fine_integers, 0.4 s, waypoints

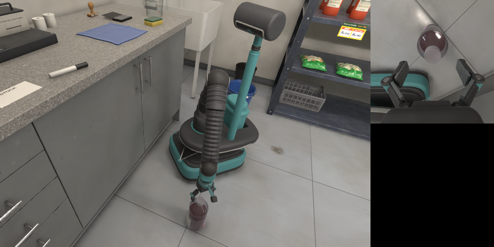R 288 465 291, 0 0 -100, 100 4 0, 96. Camera 670 983 1284, -33 -70 -63, -92 37 7
28772,46516,29067,21780,22599,17,9600

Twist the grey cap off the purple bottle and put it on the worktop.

28816,45906,25225,21774,22606,21,5997
